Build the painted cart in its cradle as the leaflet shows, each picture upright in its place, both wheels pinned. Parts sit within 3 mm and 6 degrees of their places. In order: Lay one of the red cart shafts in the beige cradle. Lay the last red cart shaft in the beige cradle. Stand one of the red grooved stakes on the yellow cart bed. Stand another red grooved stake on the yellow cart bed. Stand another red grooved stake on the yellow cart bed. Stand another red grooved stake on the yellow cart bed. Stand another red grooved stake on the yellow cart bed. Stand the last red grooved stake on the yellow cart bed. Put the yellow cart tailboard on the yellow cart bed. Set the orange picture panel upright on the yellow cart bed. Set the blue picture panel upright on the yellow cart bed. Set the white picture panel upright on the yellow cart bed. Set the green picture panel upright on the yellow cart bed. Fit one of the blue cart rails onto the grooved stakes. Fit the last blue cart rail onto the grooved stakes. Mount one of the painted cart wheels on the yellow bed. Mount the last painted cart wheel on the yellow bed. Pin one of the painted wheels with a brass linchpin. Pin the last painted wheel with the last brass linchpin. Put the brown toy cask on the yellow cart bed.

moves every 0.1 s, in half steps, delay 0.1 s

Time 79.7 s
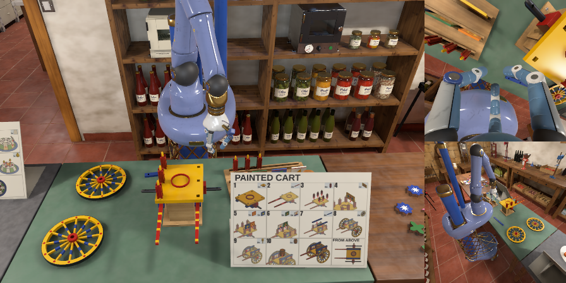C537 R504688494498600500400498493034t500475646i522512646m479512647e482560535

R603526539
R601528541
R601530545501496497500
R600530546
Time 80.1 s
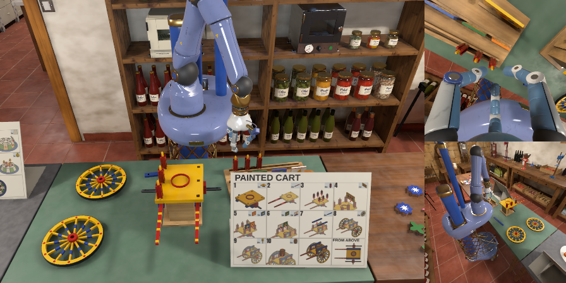C537 R525694502499600500400499490034t500475646i522512646m479512647e494563532

R596530544502498496500
R578536534502498496500
R548546520
R524542508
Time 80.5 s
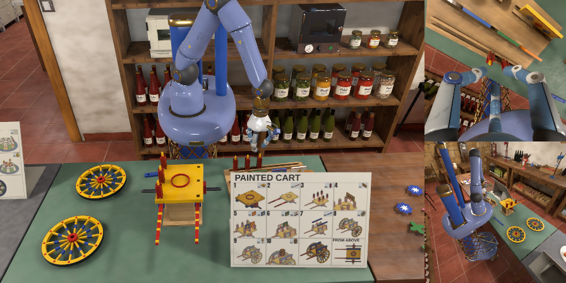C537 R541702509500600501401500488034t500475646i522512646m479512647e507570530

R508522502
hold
hold
hold
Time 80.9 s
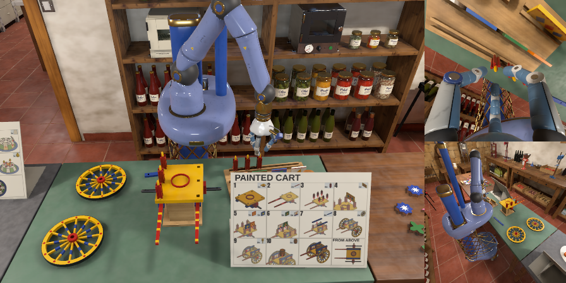C537 R543705509501600501401501489034t500475646i522512646m479512647e509571528

R499520498
R499540498499500498500
R502544499
R500536500
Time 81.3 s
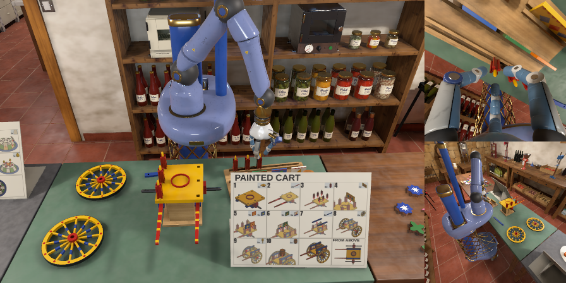C537 R543712509502600501401502489034t500475646i522512646m479512647e513575526

R499528498
R501520497
R502510499
hold
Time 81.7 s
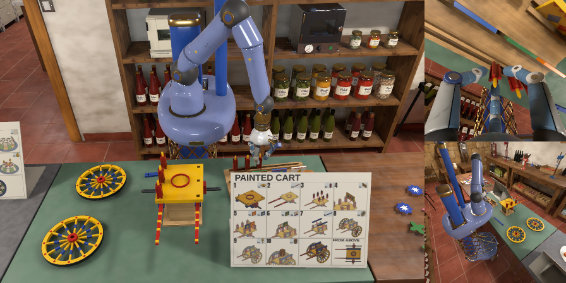C537 R543716509502600501401502489034t500475646i522512646m479512647e516578524

hold
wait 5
Rt500505500i496498500m505497500
hold
Ri496498500m505497500
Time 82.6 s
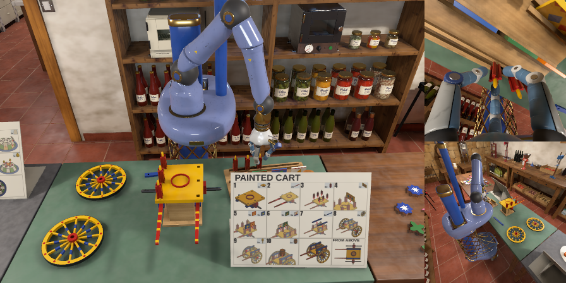C537 R543716509502600500401502489026t500479646i519511646m482510647e516578524

Rt500505500i496498500m505497499
Rt500505500i496498500m505497500
Ri496498500m505497500
Rt500505500i500500499m500501500
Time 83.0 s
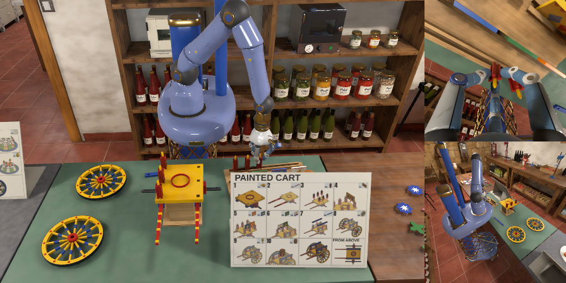C537 R543716509502600500401502489019t500483647i517510647m485508647e516578524

Rt500502499i497498498m504499498
Rt500504497i492496496m508496495
Rt500506496i488493494m513493493
Ri487494495
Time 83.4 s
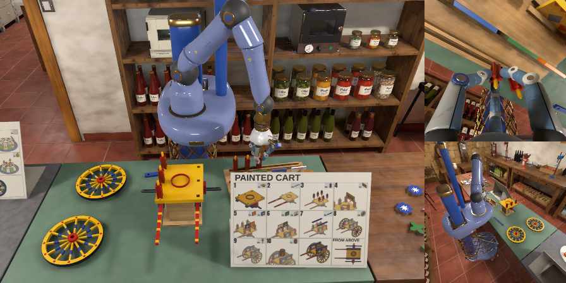C537 R543716509502600500401502489016t500486645i516508646m486507646e516578524

R502498499i488495495
hold
Ri489497495
R499492498
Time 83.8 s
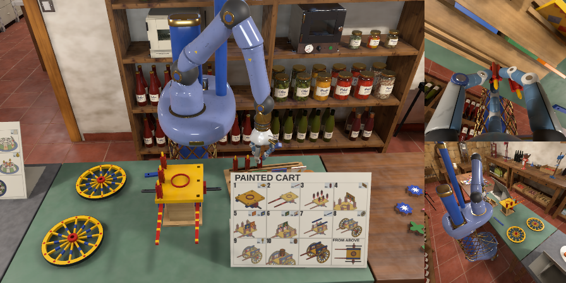C537 R543716509502600500401502489015t500486645i515507646m486507646e516578524

R499480498
R499468498
R502458499
R501464502
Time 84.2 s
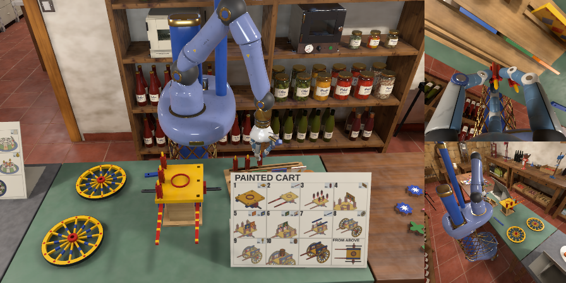C537 R543710508502600500401502489015t500486645i515508646m486506646e512574526

R501480502e484490501
Ri488497495m513496494
hold
hold
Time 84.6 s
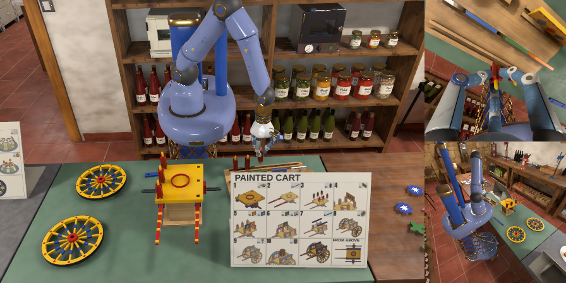C537 R543707508502600500401502489015t500486645i515508646m486507646e510573527

R487486482
R471470461501502502500
R456458445
R451452436499502503500
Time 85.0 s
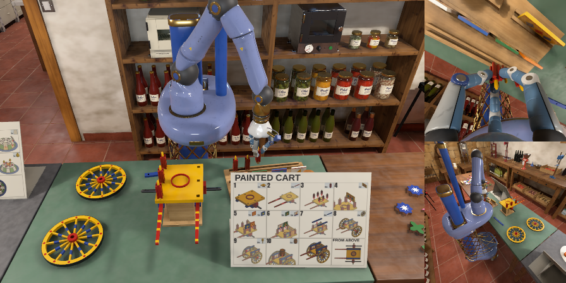C537 R538702502501600501401501489015t500486645i515508646m486507646e503570525

R446450432498504501500
R441450428498504501500
R439452425499504503500
R440454424499504503500t500504498i487497494m513497494
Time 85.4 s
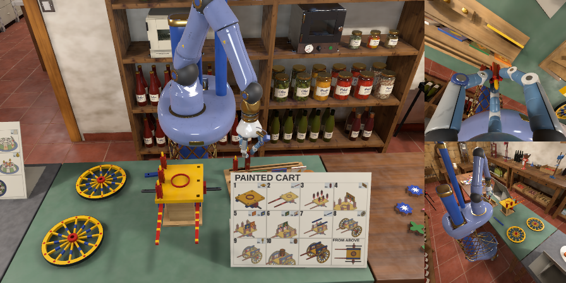C537 R525691487501600500400501492015t500486645i515508646m486507646e492565525

R442458426499504503500
R440458427499504503500
R437460426
R435464427499504503500
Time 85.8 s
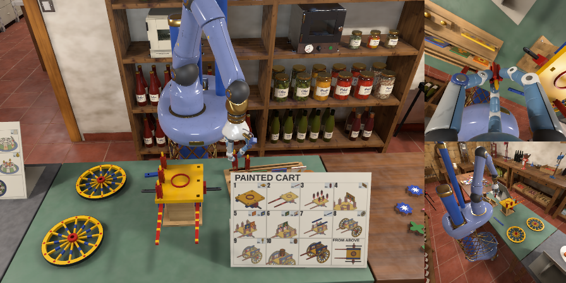C537 R510681469500600500400500495015t500487645i515508646m486507646e485564524

R438468423499504503500
R442472418499504503500
R441478417499504503500
R436482417499504503500t500503499i487498494
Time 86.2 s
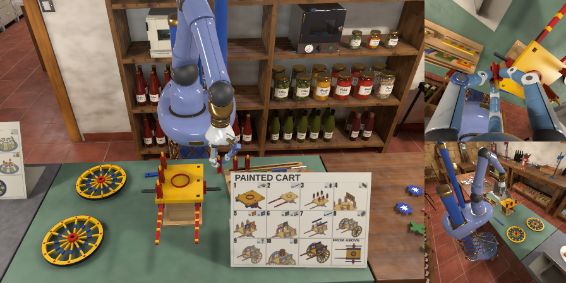C537 R498676455498600500400498498015t500487645i515508646m486507646e482566518

R436486417499504503500
R439492422498504501500
R457514447m514497494
R479534473
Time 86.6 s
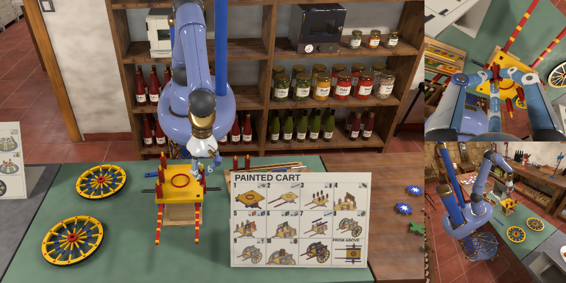C537 R485675440498600501400498500015t500487645i515509646m486507646e479571509

R494528490
R498510497498500501500t500502499
hold
hold
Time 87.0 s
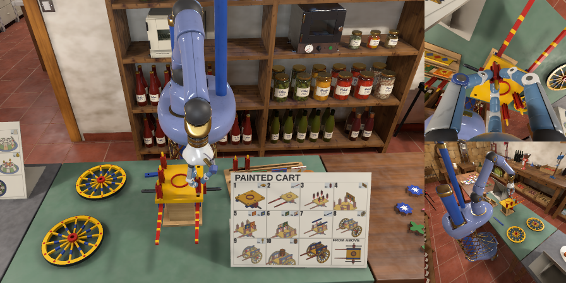C537 R484679439497600500400497500015t500487645i515509646m486507646e479572506

R501504502501500502500
R499506503502498503500
R500508500m515497493
R499506498
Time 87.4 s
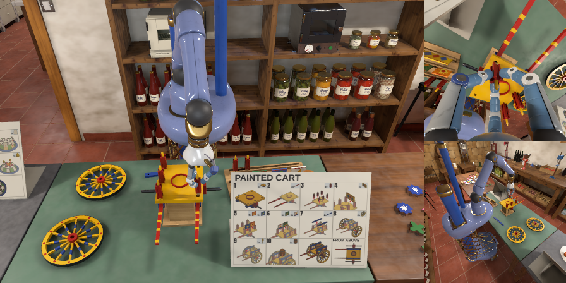C537 R484680439496600501400496499015t500486645i515509646m486507646e480573506

R499506498
R498504501
R498504501
R498504501
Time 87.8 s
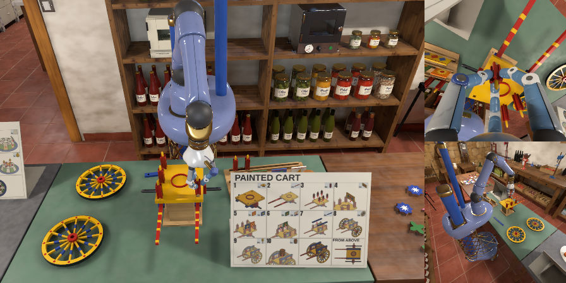C537 R484681439496600501400496499015t500486645i515509646m486507646e480573505

R498506501t500501500m515498493
R498506501
R500508500
R500512500t500502499
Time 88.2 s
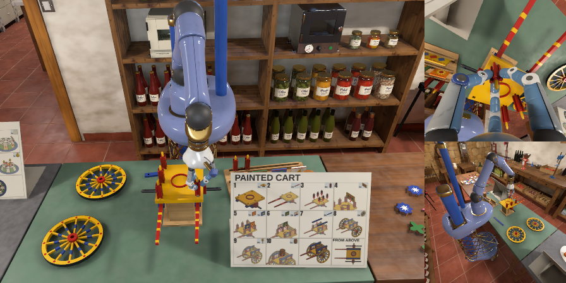C537 R484683439496600501400496499015t500486646i515509646m486507646e480574505

R500512500
R500510500
R498506501
hold
